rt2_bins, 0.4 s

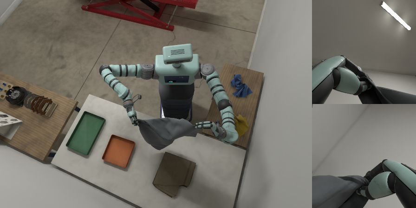R 508 -239 548, 67 36 -65, 67 7 74, 0, tips 12 34 105, 18 40 105, 3 40 105. L 551 100 702, -2 -100 -1, 15 1 -99, 0, tips 13 -36 104, 18 -41 105, 3 -37 105. Base. Camera 770 -8 1580, -35 -11 -93, -5 99 -10

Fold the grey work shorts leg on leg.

0 125 143 91 133 120 148 255 128 128 128 128 128 128 128 128 128 116 103 159 139 137 125 255 128 128 128 128 128 128 128 128 128 128 128 128
